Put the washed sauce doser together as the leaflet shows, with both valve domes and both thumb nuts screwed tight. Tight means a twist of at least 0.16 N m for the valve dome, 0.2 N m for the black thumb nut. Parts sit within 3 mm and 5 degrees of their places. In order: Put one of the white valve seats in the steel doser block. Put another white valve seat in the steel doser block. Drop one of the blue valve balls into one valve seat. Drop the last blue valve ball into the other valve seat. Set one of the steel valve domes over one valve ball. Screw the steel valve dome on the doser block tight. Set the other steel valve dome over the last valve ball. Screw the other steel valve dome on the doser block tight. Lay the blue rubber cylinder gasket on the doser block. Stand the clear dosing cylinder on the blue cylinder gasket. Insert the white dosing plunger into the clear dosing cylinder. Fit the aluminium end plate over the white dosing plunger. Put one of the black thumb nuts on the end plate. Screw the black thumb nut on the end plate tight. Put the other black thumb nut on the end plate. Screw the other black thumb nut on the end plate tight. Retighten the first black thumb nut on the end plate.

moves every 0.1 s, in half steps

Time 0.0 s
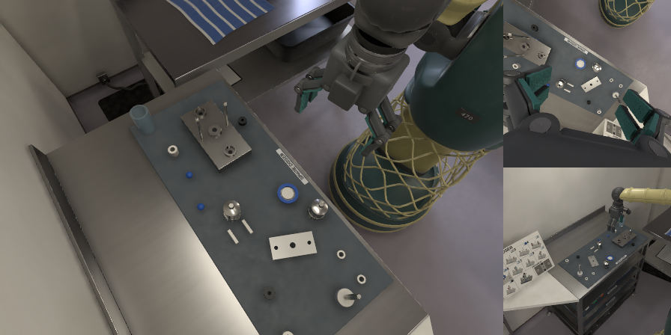C565 R535598317500600500577500436112e614521406

hold
R496500501500498500500
R488504504500496500495
R473510511500490500500
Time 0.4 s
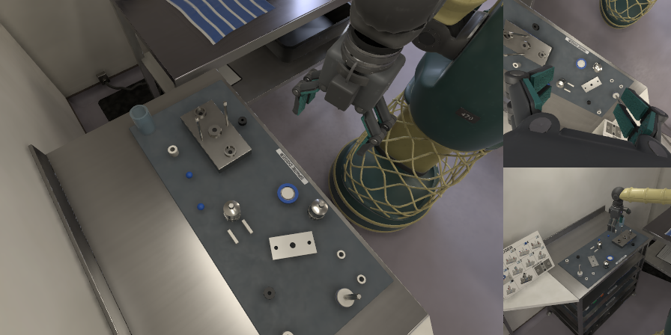C565 R533599318500600500578500438107e613521406

R458516515500484500494
R442522520500480500500
R435526521500476500495
R431528524500474500500
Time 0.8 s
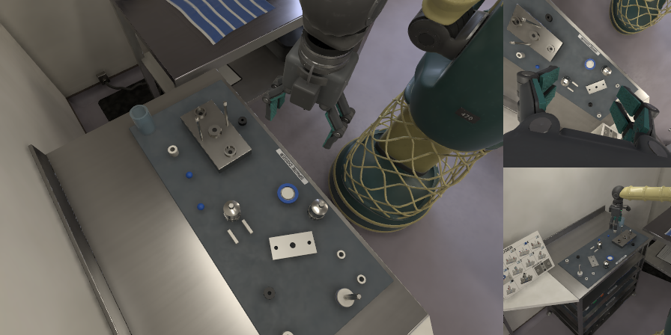C565 R520604322500600500587500451096e602523409

R429526524500474500495
R429526526500474502500
R429526526500474502495
R429528526500474500500
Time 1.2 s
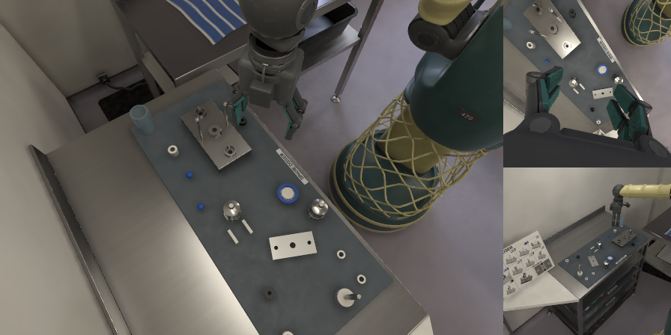C565 R505610328500600500595500469086e588527412

R429528524500474500495
R427530522500474502500
R429526524498474502496
R435524523498476500500
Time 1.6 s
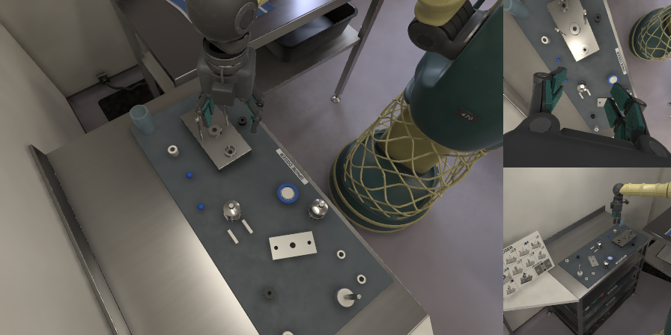C565 R489616333500600500599500489077e574533416

R441520522500478500500
R454518514500484502500
R473512507500490502500
R490504504500494502500
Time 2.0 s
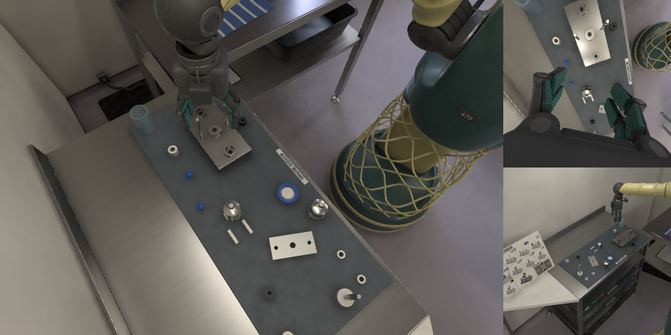C565 R480619336500600500600500499077e565538418

hold
hold
hold
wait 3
R502498498
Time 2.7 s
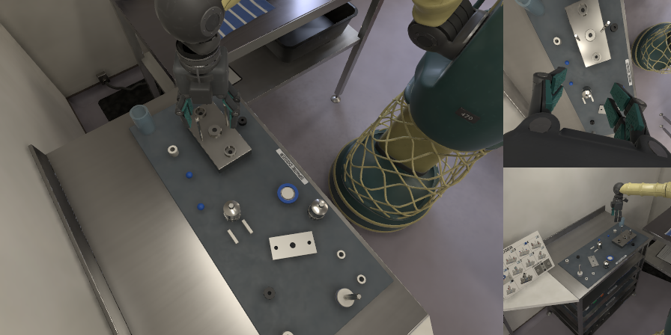C565 R480619336500600500600500500077e565538418

hold
hold
R500500500500500500497
R494504503500498500500
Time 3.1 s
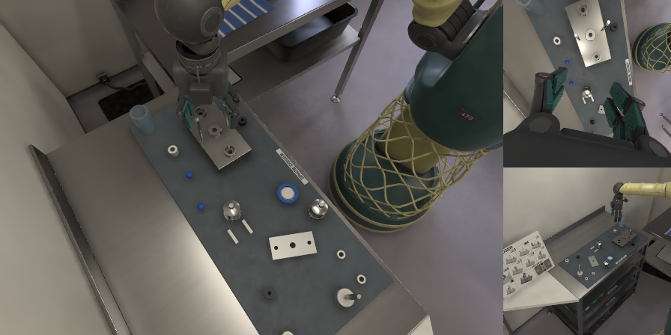C565 R480619336500600500600500500074e565538418

R485510507500494500496
R471522511500486500500
R458534515500480500495
R447542521500478500500
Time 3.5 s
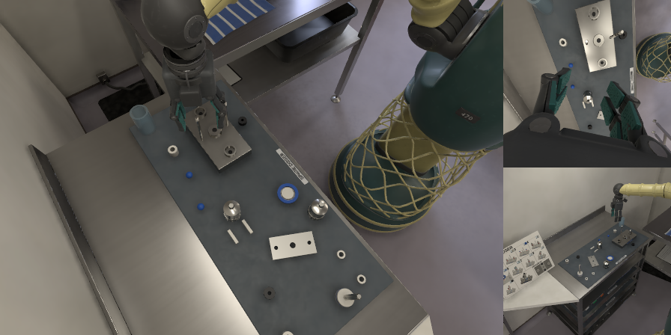C565 R473625339500600500599500512065e560541419

R439548524500474500496
R435548523500472500500
R433548521500472500495
R434548519500472502500
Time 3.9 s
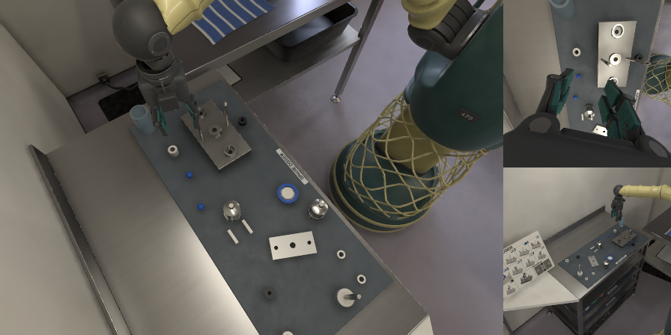C565 R458636344501600500595499532055e548551421

R439548520498474502496
R444542519498476502500
R454534518500478500500
R467522512500484500500
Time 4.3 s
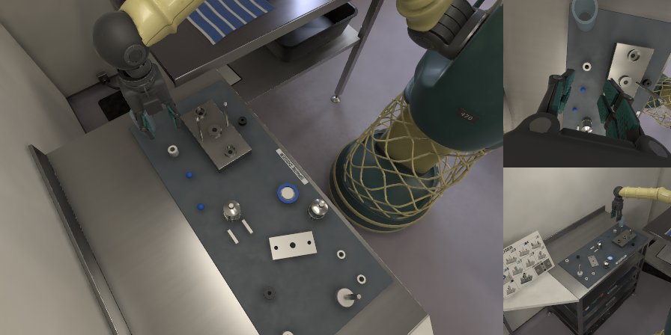C565 R447644348501600500588499548051e539560421

R481512507500492502500
R494502503
hold
hold
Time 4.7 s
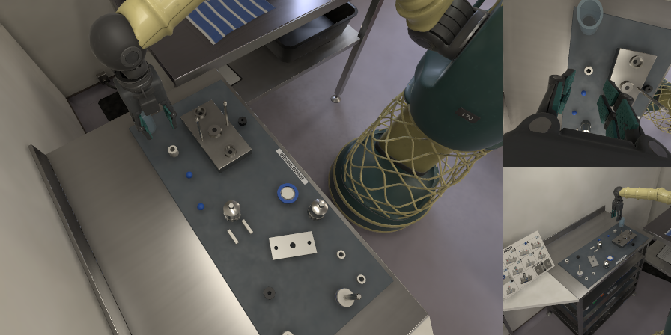C565 R445645348500600500587500550051e537562422

R500500500
hold
hold
R504506499
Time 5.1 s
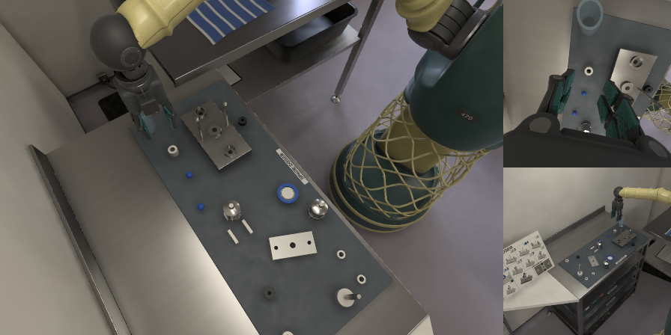C565 R445646348500600500587500550051e537562422

R504518499500498500497
R502536502
R502550502500500500497
R502564502
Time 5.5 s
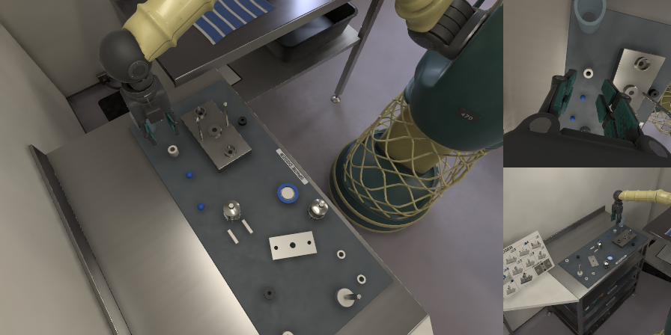C565 R446655349500600500587500550046e536564422

R502570500
R502574500
R504576497500500500497
R504568499
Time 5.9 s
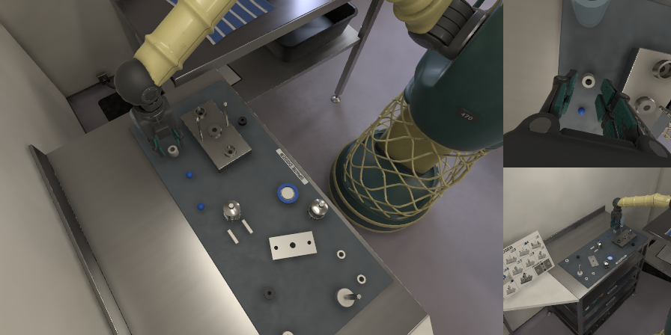C565 R446669349500600500587500550043e533569420

R504558501
R502540502
R502522502
R502508500
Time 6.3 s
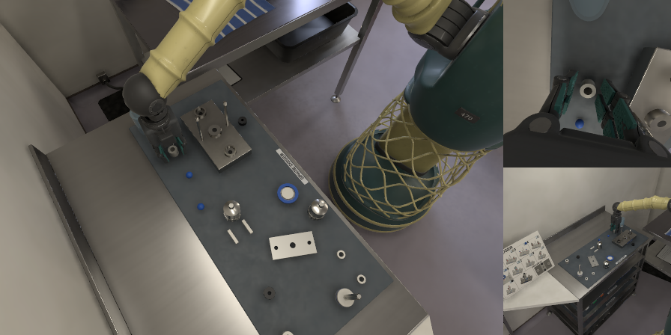C565 R446679349500600500587500550043e531572419

hold
hold
R500498500500500500460
R500500500500500500460
R502500500500500500460
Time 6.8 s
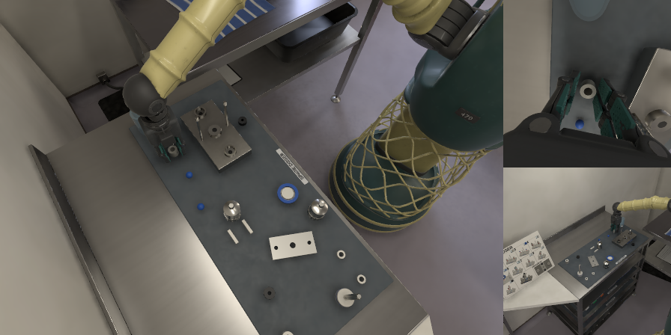C565 R446679349500600500587500550035e530572419

R502498500500500500476
hold
hold
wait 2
R502492500
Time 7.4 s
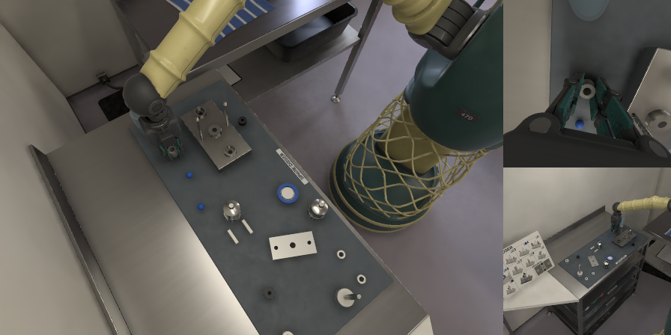C565 R446679349500600500587500550022e530572419

R502482502
R502468500
R502454498
R502442500
